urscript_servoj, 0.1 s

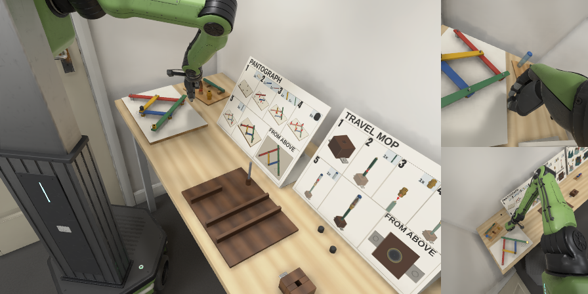R joints -54 86 118 -20 75, 328 -362 108, 0 0 -100, 97 23 0, 7, tips 15 34 123, 23 57 125, 5 55 125, -11 43 56. Torso joints 787. Base. Camera -746 -627 755, 76 10 -64, 13 -99 0
servoj([-0.9438, 1.4997, 2.0627, -0.3520, 1.3104])
rq_move(237)
set_thumb([0.015, 0.034, 0.123])
set_index([0.023, 0.057, 0.125])
set_middle([0.005, 0.055, 0.125])
set_ring([-0.011, 0.043, 0.056])
set_torso([0.787])
set_base([0.000, 0.000, 0.0000])

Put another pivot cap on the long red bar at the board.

servoj([-0.9665, 1.4915, 2.0863, -0.3096, 1.2248])
rq_move(255)
set_thumb([0.017, 0.052, 0.117])
set_index([0.022, 0.047, 0.121])
set_middle([0.005, 0.048, 0.122])
set_ring([-0.010, 0.042, 0.056])
set_torso([0.789])
set_base([0.000, 0.000, 0.0002])
